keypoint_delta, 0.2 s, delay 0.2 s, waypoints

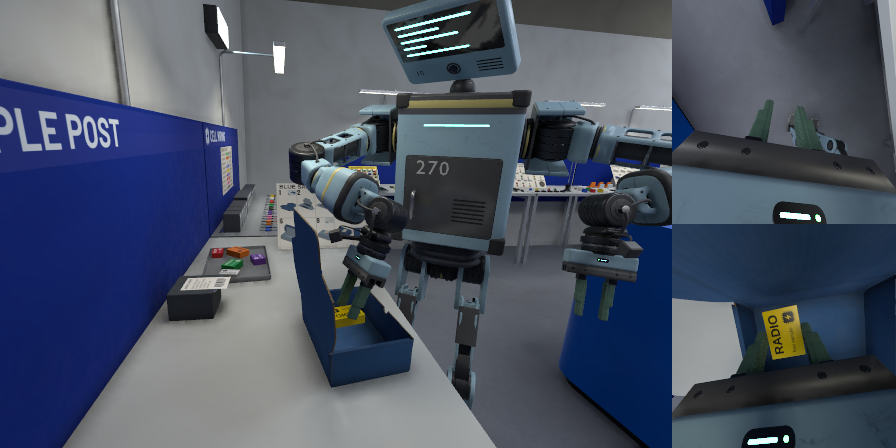R 36 340 625, -35 93 -14, -37 0 93, 47. L 529 322 599, -11 96 -24, -91 0 42, 30. Base. Camera 460, 1 25 97, 100 -3 0

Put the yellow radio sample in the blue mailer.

R511499471491499507502501501 L500500500499499500499499500 B500500500
